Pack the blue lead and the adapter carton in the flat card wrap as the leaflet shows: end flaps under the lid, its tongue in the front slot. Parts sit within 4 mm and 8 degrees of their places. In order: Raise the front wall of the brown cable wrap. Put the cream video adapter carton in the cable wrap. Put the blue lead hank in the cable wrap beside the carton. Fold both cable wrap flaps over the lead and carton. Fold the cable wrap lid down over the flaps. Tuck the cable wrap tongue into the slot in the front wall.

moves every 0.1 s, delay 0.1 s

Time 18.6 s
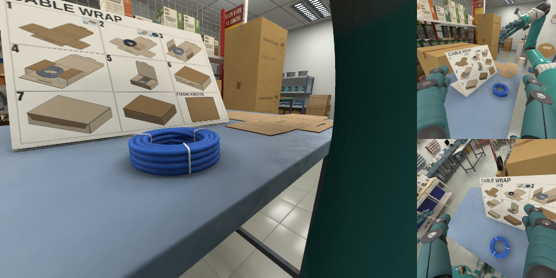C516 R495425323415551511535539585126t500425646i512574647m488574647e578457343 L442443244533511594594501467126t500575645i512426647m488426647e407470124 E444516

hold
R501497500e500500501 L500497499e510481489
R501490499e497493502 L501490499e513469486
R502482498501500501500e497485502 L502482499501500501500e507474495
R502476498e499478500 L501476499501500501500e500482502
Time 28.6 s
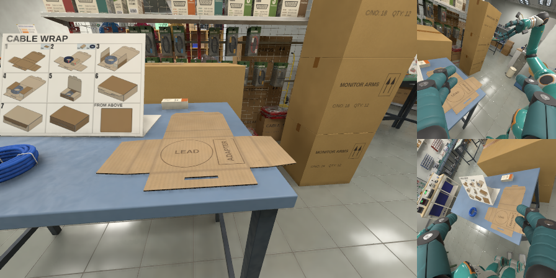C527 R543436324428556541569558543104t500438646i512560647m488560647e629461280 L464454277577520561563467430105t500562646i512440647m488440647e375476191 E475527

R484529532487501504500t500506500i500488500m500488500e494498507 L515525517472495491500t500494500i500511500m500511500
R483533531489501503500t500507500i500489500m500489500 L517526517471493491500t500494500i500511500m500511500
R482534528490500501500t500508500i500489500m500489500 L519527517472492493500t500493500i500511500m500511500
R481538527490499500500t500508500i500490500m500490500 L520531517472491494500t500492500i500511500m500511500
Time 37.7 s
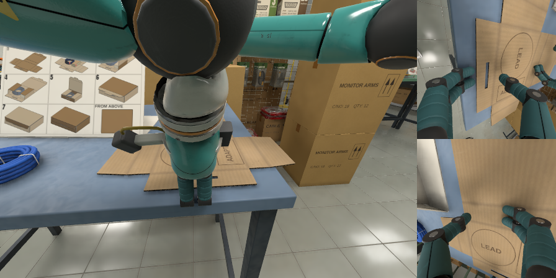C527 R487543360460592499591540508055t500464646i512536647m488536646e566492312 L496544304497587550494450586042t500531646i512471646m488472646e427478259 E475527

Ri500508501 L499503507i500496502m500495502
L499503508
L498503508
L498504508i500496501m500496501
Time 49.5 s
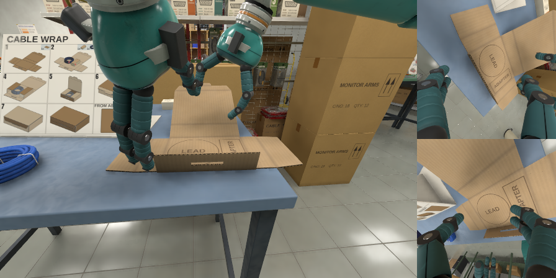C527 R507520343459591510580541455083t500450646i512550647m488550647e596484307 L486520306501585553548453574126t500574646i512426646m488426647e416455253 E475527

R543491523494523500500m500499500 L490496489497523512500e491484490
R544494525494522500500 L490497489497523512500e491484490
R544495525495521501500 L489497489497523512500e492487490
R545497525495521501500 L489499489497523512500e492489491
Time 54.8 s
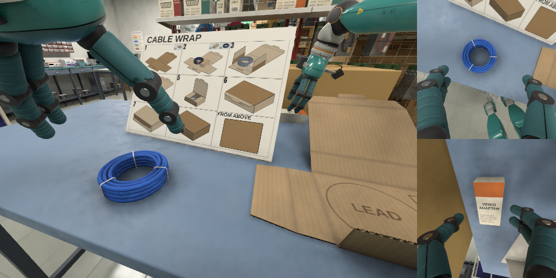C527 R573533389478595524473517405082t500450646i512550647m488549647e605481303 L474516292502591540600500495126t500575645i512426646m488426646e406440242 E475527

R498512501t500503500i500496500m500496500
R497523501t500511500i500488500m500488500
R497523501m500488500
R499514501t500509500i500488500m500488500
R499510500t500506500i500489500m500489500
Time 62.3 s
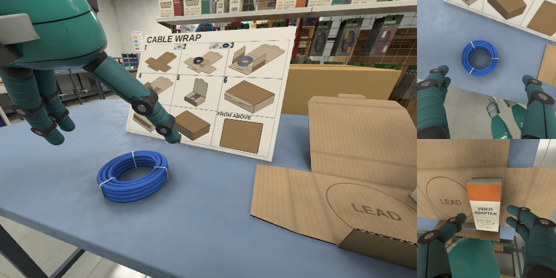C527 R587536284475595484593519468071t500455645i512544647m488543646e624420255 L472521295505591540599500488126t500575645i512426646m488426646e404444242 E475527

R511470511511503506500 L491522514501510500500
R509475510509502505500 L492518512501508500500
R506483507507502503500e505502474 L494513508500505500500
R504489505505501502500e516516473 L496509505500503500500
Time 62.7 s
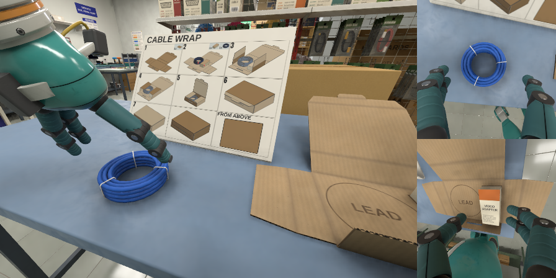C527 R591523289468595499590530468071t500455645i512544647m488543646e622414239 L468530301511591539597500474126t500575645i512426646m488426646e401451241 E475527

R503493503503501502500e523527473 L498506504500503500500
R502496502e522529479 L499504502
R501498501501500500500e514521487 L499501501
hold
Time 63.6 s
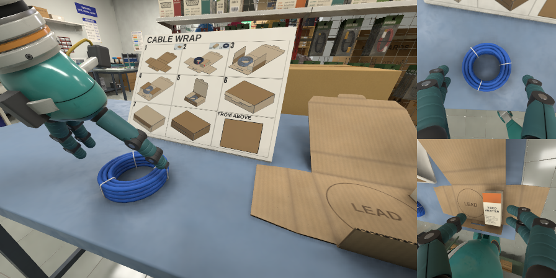C527 R592519290466594505589534469071t500455645i512544647m488543646e631425227 L466533302512591539595500470126t500575645i512426646m488426646e401453241 E475527

L501499499
L501499498
hold
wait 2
L502513505
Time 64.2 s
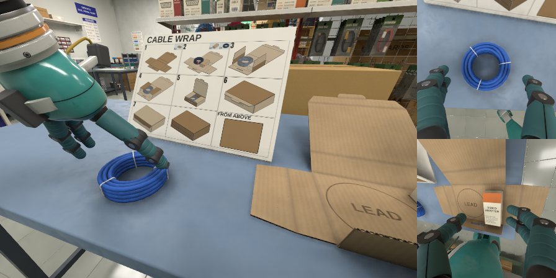C527 R592519290466594505589534469071t500455645i512544647m488543646e631425227 L467533302512591539595500470126t500575645i512426646m488426646e401453241 E475527

L504524510
R500500501 L504523509
L502515506e506507506
L501512505
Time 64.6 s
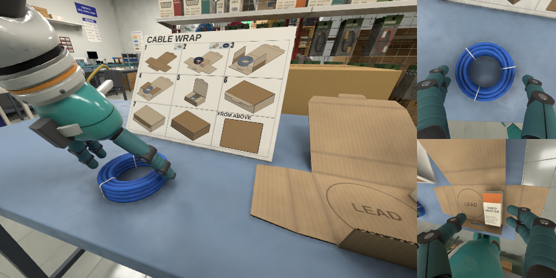C527 R592519291466594505589534469071t500455645i512544647m488543646e631425227 L468541305512591538595500470126t500575645i512426646m488426646e403458244 E475527

L502511505
L501508502
L500502501
hold
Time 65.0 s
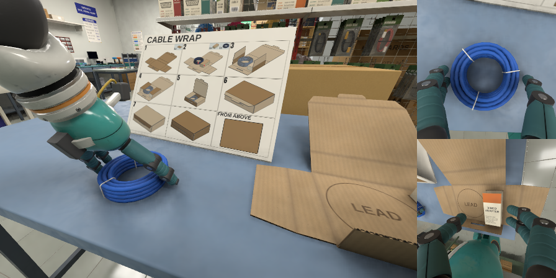C527 R592519291466594505589534469071t500455645i512544647m488543646e631425227 L469545307512591539595500470126t500575645i512426646m488426646e405461246 E475527

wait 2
Lt500495500i500505500m500505500
Lt500487500i500512500m500512500
Li500512500m500512500
Lt500490500i500510500m500510500
Lt500502502i500499501m500500501
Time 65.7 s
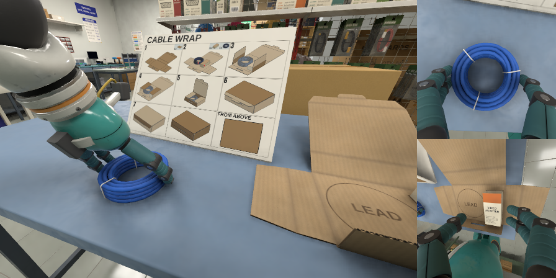C527 R592519291466594505589534469071t500455645i512544647m488543646e631425227 L468545307512591539596500470112t500565645i512436647m488435647e405461246 E475527

Lt500495503i500502502m500503502
Lt500489504i500506503m500507503
Li500508502
Lt500487501i500510501m500511501
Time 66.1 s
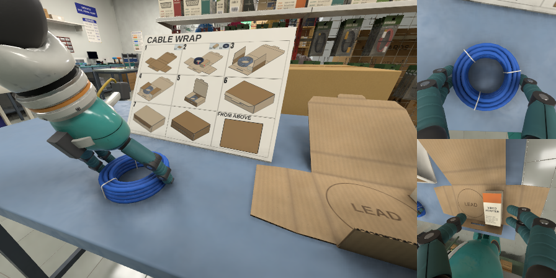C527 R592519291466594505589534469071t500455645i512544647m488543646e631426227 L469545307512591539595500470112t500565647i512436648m488435647e405461246 E475527

Li500510501m500511501
hold
Lm500510502
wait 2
L500498500
L501486500500501500500
L504473501500502500500
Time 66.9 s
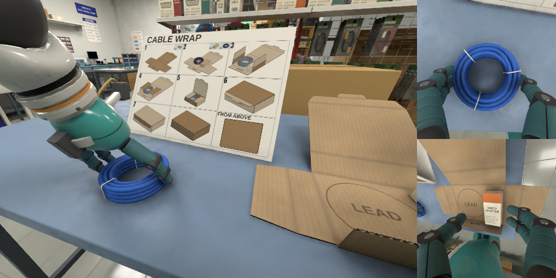C527 R592519291466594505589534469071t500455645i512544647m488543646e631425227 L469544307512592538595500470110t500564646i512437647m488436647e405461246 E475527

L513470501500505500500
L522474501500508500500
L527479502500509500500
L528482502500510500500
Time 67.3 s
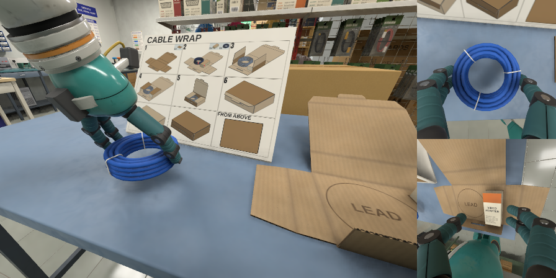C527 R592519291466594505589534469071t500455645i512544647m488543646e631425227 L475532307515591538593500462110t500564646i512437647m488436647e406454246 E475527

L524486502500509500500
L517490502500506499500
L511494501500504499500
L505497500
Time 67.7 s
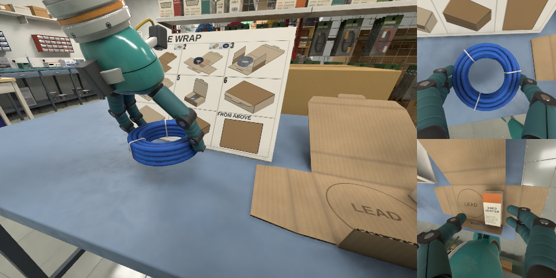C527 R592519291466594505589534469071t500455645i512544647m488543646e631425227 L484527308520591535588500452110t500564646i512437647m488436647e411452250 E475527

hold
hold
B499500499
B493499491
B482498476
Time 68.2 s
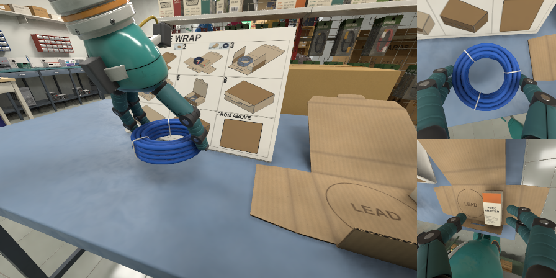C527 R592519291466594505589534469071t500455645i512544647m488543646e631425227 L485527308520591535587500451110t500564646i512437647m488436647e412452250 E475527

B469498459
B459498445
B452497437
B449497433
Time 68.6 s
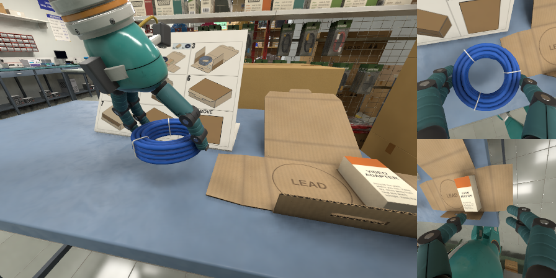C527 R592519291466594505589534469071t500455645i512544647m488543646e629425232 L485527308520591535587500451110t500564646i512437647m488436647e409452250 E475527

B451497435
B456498441
L499499500 B465498453
B477498468
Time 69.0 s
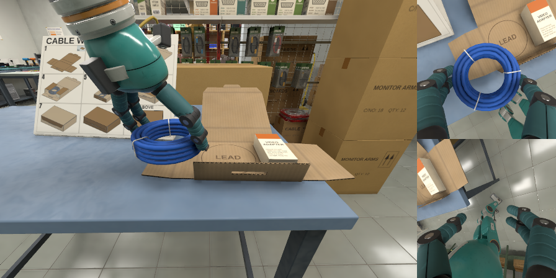C527 R592520291465594505589535469071t500455645i512544647m488543646e629426231 L485527308520591536587500451110t500564646i512437647m488436647e410452250 E475527

B490499485
hold
hold
hold
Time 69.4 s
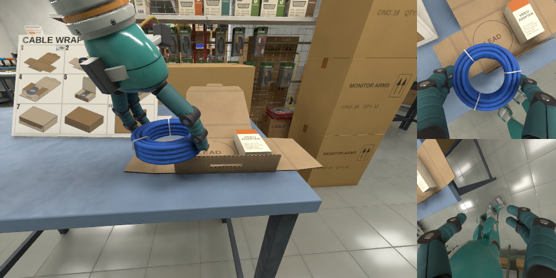C527 R592519291465594505589534469071t500455645i512544647m488543646e632425227 L485527308520591535587500451110t500564646i512437647m488436647e412452250 E475527

hold
hold
hold
hold
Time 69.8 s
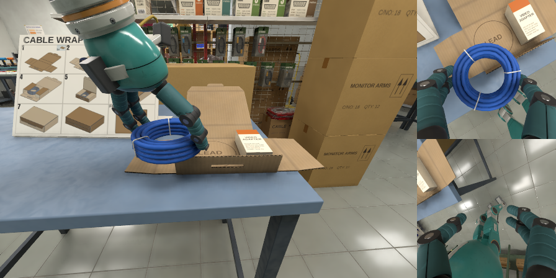C527 R592519291466594505589534469071t500455645i512544647m488543646e631426227 L485527308520591536587500451110t500564646i512437647m488436647e412452250 E475527

hold
hold
R489503512501497501500t500503500i500498500m500497500 L509500513500505500500
R478505526502493502500t500505500i500495500m500495500 L518501526500510500500
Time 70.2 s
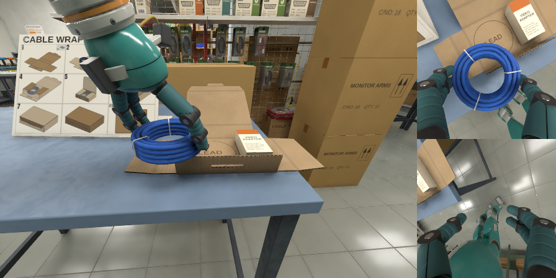C527 R592519291465594505589534469071t500455645i512544647m488543646e631426227 L485527308520591535587500450110t500564646i512437647m488436647e412452250 E475527

R474507533501492502500t500505500m500495500 L523502533500511500500
R475507532502492502500t500505500i500495500m500495500 L523502532500511500500
R474506530502492502500t500501500i500499500m500500501 L522503530500511500500
R474505529502492502500t500509499i500493499m500494500 L520507528501511500500
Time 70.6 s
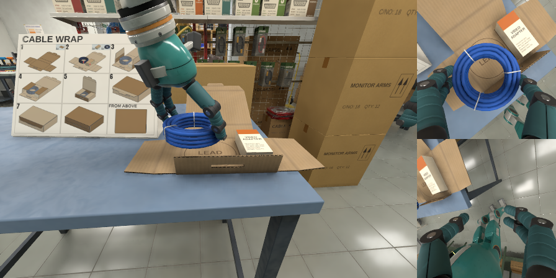C527 R580522304462592503591538481061t500460645i512539647m488538646e634431243 L495528322526592531577499436110t500564646i512437647m488436647e422457256 E475527

R474506530502492502500t500503500i500497500m500498500 L516518521501509500500
R474507531503492503500t500509499i500493499m500493499 L511527513501506500500
R474507530503492503500t500498500i500500501m500499500 L506527505t500489502i500511502
R475505529502493502500i500501500m500501500 L503520501501501500500
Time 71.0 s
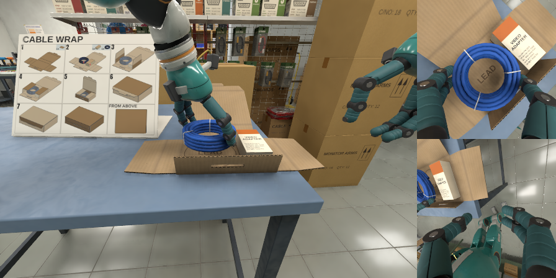C527 R569525317458591500591542493050t500467645i512534646m488534646e634439261 L502537330529591528569500428110t500564646i512437647m488436647e433466261 E475527

R479504524502494502500 L501512500
R485504517502496501500 L500506500
R492502510501498501500 L500502499
R496501505
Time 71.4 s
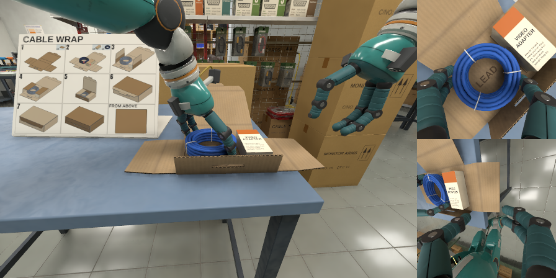C527 R561527327457590499590543502055t500463645i512535646m488535646e631447273 L502542330530591528569500428110t500564646i512437647m488436647e434470262 E475527

hold
R500500500501499500500
hold
R500500499500500500500
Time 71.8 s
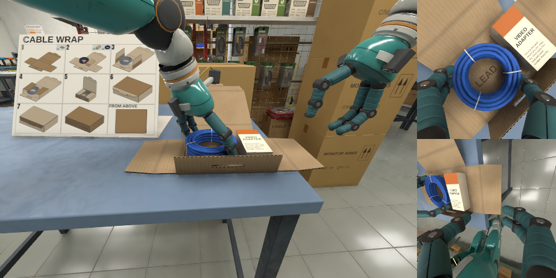C527 R560527327456590499590544503055t500463645i512536646m488536646e630448274 L502542330530591528569500428110t500564646i512437647m488436647e434470262 E475527

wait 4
L499499501
hold
hold
hold
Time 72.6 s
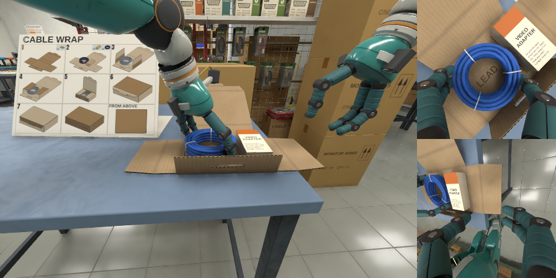C527 R560527327456590499590544503055t500463645i512536646m488536646e630447274 L502542330530591528569500428110t500564646i512437647m488436647e434470262 E475527

L500502499
L500505498
L500506499
L500505500
hold
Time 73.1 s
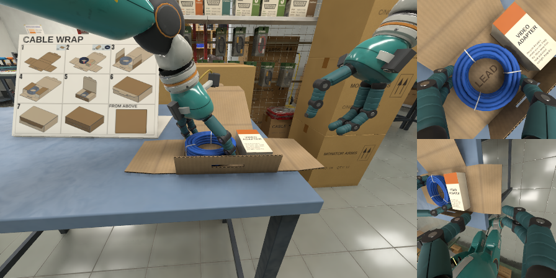C527 R560527327456590499590544503055t500463645i512536646m488536646e630447274 L502544330530591528569500428110t500564646i512437647m488436647e434471262 E475527

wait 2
Lt500494501i500505501m500505501
Lt500499500i500500501m500500501
Lt500502500i500498500m500498500
Lt500503500i500497500m500497500
L500501500t500504500i500497500m500497500
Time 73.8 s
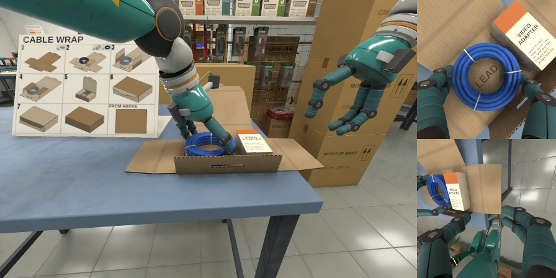C527 R560527327456590499590544503055t500463645i512536646m488536646e630448274 L502544330530591528569500428114t500566646i512435648m488434647e434472262 E475527

Lt500505500i500496500m500496500
hold
Li500498500
hold
Li500499499
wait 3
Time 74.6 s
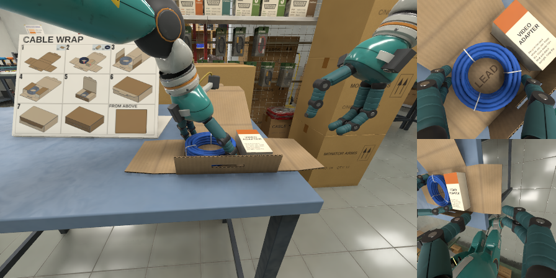C527 R560527327456590499590544503055t500463645i512536646m488536646e630447274 L502544330530591528569500428124t500572646i512430647m488430647e434472262 E475527

hold
L498494499
L496482497
L495473496
L497470496
L498474497
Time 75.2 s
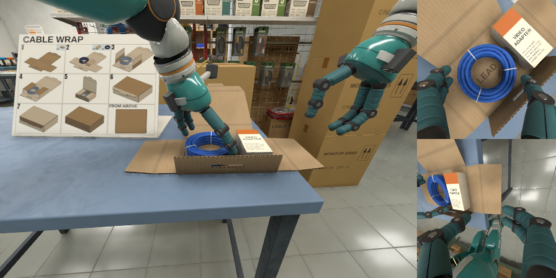C527 R560527327456590499590544503055t500463645i512536646m488536646e630447274 L501538329530591529569500428124t500572646i512430647m488430647e431467261 E475527

L499480499
L499488499
L500493500
L500496500
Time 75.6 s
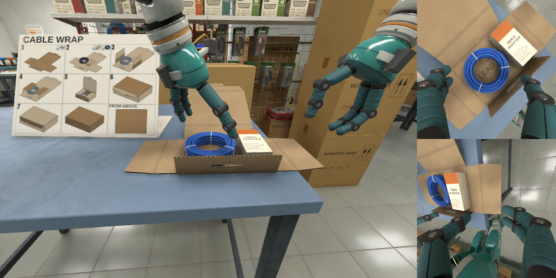C527 R560527327456590499590544503055t500463645i512536646m488536646e630448274 L500529328529591528569500428124t500572646i512430647m488430647e430462260 E475527

hold
hold
hold
L494499499496496499500t500492499i500509500m500507499
L487498498493491497500t500488499i500512500m500511499
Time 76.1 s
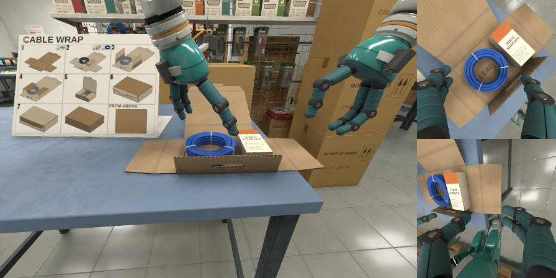C527 R560527327456590499590544503055t500463645i512536646m488536646e630448274 L500528328530591528569500428124t500572646i512430647m488430647e429462260 E475527

L484498498492489496500t500489500i500512500m500510500
L485498498492490497500t500492500i500511500m500511500
L486498498492490497500t500494500i500512500m500512500
L485498498492489496500t500495500i500512500m500511500
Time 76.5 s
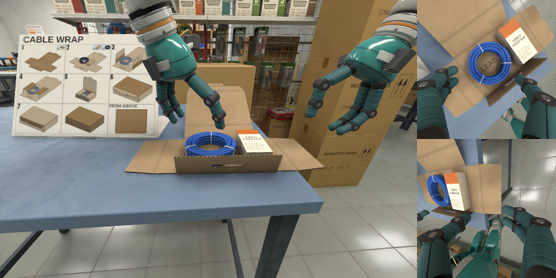C527 R560527327456590499590544503055t500463645i512536646m488536646e630447274 L494527327530593522578489439099t500559646i512444647m488442647e427462259 E475527

L484498498492490496500t500494500i500512500m500511500
L485498498493490497500t500493500i500512500m500512500
L484499498492490497500t500492500i500510500m500512500
L484500498492490496500t500491500i500505500m500505500
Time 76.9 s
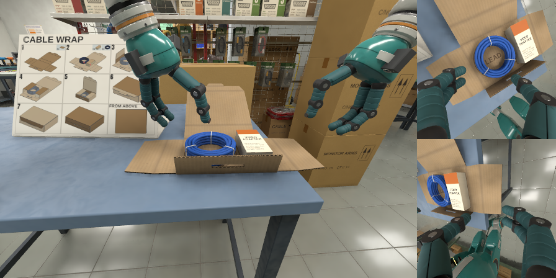C527 R560527327456590499590544503055t500463645i512536646m488536646e630447274 L488526326532593517586479453078t500552646i512458647m488456647e423462258 E475527

L484501498492490496500t500491500i500503500m500505500
R500501500 L483502498492490496500t500491500
R499507501 L481503498492490496500t500499500i500504500m500504500
R498514502500500501500 L481506499492490495500t500489498i500511498m500511498
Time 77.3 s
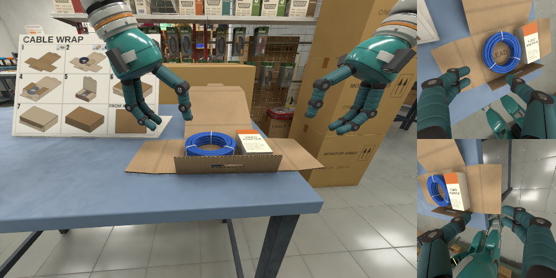C527 R560527327456590499590544503055t500463645i512536646m488536646e630448274 L480527325535593510590469470061t500542646i512463647m488463647e420464256 E475527

R497517502 L480509499492490495500t500498500i500502500m500502500
R497517501500500501500 L478513499492490494500t500487498i500507499m500507499e491509495
R497516501500500501500 L476516500493491493500t500501501i500494501m500495501
R497516501500500501500 L475519500493492493500
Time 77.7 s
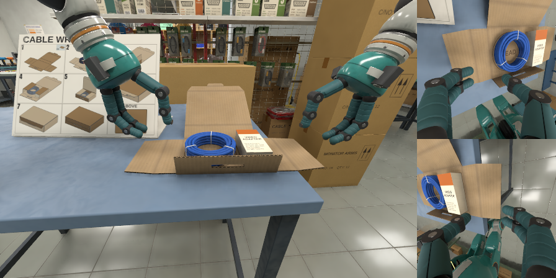C527 R559533328455589499589545503055t500463645i512536646m488536646e629450277 L472530324542591505590459488049t500535645i512469646m488469646e416468254 E475527

R497514502500500501500 L479517500494494495500
R498510501500500501500 L485512500496496496500t500502500m500497500
R499506500 L492507500498497497500i500499500
R500503500 L496504500499498499500
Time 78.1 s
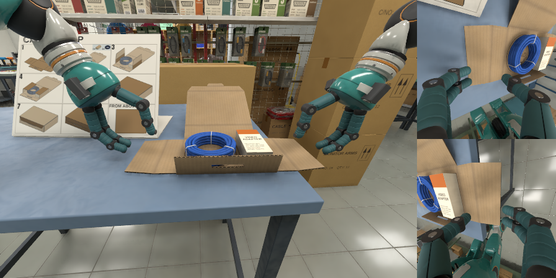C527 R558539328453588498588547503055t500463645i512536646m488536646e629453279 L463537324549587502587451500054t500536646i512465647m488465647e414474252 E475527

L498501500
hold
hold
hold
R499507501 L501510500
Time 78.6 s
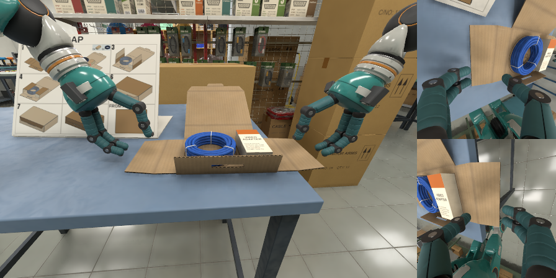C527 R558540329453588499588547502055t500463645i512536646m488536646e629454280 L462538324550587502587450502055t500537646i512464647m488465647e413475252 E475527

R499513503 L502518500
R499512503 L502516500
R498506501 L503507501
R497503499 L503503500
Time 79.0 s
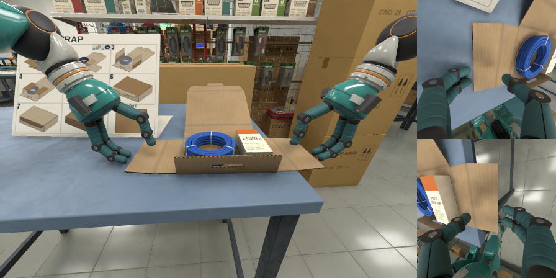C527 R557544330453588499588547502055t500463645i512536646m488536646e628456281 L463543324550587502587450502055t500537646i512465647m488465647e414478252 E475527

R496502499 L504502500
R496501500 L505502500
R495500501 L506502500
R495499500 L505502500
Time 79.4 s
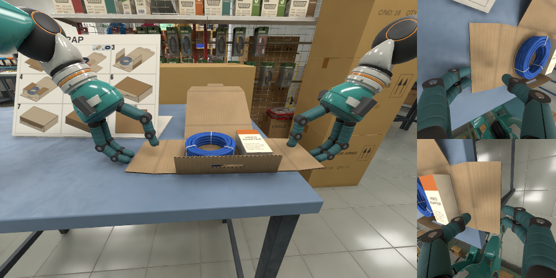C527 R556545329453588499588547502055t500463645i512536646m488536646e627457282 L464543325550587502587450502054t500537646i512465646m488465646e415478253 E475527

R496499500 L505502499
R497498500m500499500 L504500499m500498500
R497496500 L504498499
R498494500i500498500 L503496499
